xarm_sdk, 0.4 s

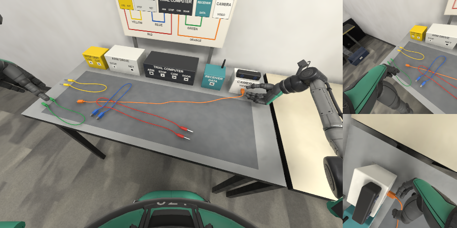R 591 -385 68, 49 79 -37, -5 -40 -92, 34, tips 14 18 124, 24 68 126, 6 67 125, -10 40 66, -21 39 60. L 418 403 239, 3 -33 -95, -68 -70 22, 96, tips 15 12 123, 21 -106 124, 4 -106 125, -13 -107 122, -28 -104 102. Base. Head 0 49. Camera 117 0 526, 59 0 -81, 0 -100 0
right.set_servo_cartesian([591.0, -385.1, 67.9, -111.8, -9.1, -28.1])
right.set_gripper_position(303)
right.move_thumb(13.9, 18.3, 124.1)
right.move_index(24.0, 67.7, 125.8)
right.move_middle(6.2, 67.4, 125.1)
right.move_ring(-9.7, 39.7, 66.1)
right.move_little(-21.4, 38.7, 59.9)
left.set_servo_cartesian([418.0, 403.1, 238.6, 167.2, -14.2, -41.3])
left.set_gripper_position(850)
left.move_thumb(15.1, 12.0, 123.1)
left.move_index(21.1, -105.7, 124.2)
left.move_middle(4.0, -106.2, 125.3)
left.move_ring(-12.5, -106.9, 121.5)
left.move_little(-28.1, -104.4, 102.2)
base.move(0.0, 0.0, 0.0)
head.move(0.0, 48.6)

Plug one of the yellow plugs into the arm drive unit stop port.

right.set_servo_cartesian([556.9, -328.2, 93.9, -121.6, -11.4, -9.5])
right.set_gripper_position(237)
right.move_thumb(15.1, 25.5, 124.2)
right.move_index(24.0, 67.5, 125.3)
right.move_middle(6.4, 66.9, 125.0)
right.move_ring(-9.8, 39.8, 66.0)
right.move_little(-21.2, 38.7, 59.8)
left.set_servo_cartesian([416.4, 403.4, 239.4, 167.2, -14.3, -41.4])
left.move_thumb(15.0, 11.9, 123.1)
base.move(-0.5, 0.1, 0.0)
head.move(-0.1, 48.5)
